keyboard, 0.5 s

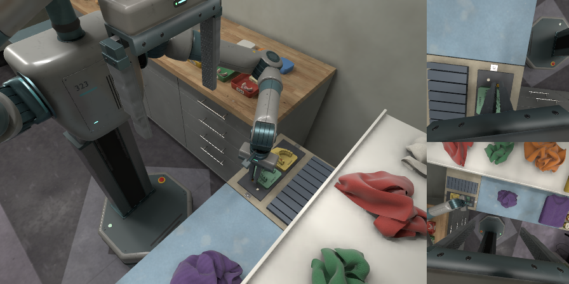R -52 264 292, 0 100 0, -65 0 -76, 128. L 153 860 521, 0 100 0, -87 0 49, 9. Base. Camera 914, 0 77 63, 100 0 0

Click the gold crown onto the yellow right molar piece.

L> d62 r11 w49 q42 x1
